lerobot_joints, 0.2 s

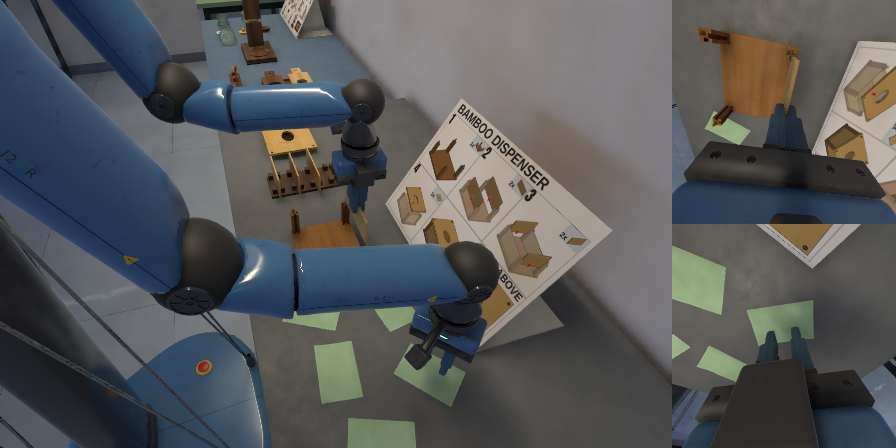R joints 11 17 67 0 -84 -50, 525 -301 50, 0 0 -100, 63 -78 0, 22. L joints -24 20 76 0 -96 -71, 516 23 124, 0 0 -100, 100 -8 0, 4. Torso joints 797. Base. Camera 262 -542 657, 25 68 -69, 94 -35 0
{"right_j1.pos": 10.9, "right_j2.pos": 16.9, "right_j3.pos": 66.8, "right_j4.pos": -0.1, "right_j5.pos": -83.7, "right_j6.pos": -49.6, "right_grip.pos": 23, "left_j1.pos": -23.9, "left_j2.pos": 19.9, "left_j3.pos": 75.8, "left_j4.pos": 0.0, "left_j5.pos": -95.9, "left_j6.pos": -70.8, "left_grip.pos": 4, "t1.pos": 797.5, "forward.pos": 0.0, "left.pos": 0.0, "turn_left.pos": 0.0}

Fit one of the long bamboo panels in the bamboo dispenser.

{"right_j1.pos": 10.9, "right_j2.pos": 16.9, "right_j3.pos": 66.8, "right_j4.pos": -0.1, "right_j5.pos": -83.7, "right_j6.pos": -49.6, "right_grip.pos": 23, "left_j1.pos": -24.0, "left_j2.pos": 19.8, "left_j3.pos": 74.7, "left_j4.pos": 0.0, "left_j5.pos": -94.6, "left_j6.pos": -70.7, "left_grip.pos": 0, "t1.pos": 797.5, "forward.pos": 0.0, "left.pos": 0.0, "turn_left.pos": 0.0}
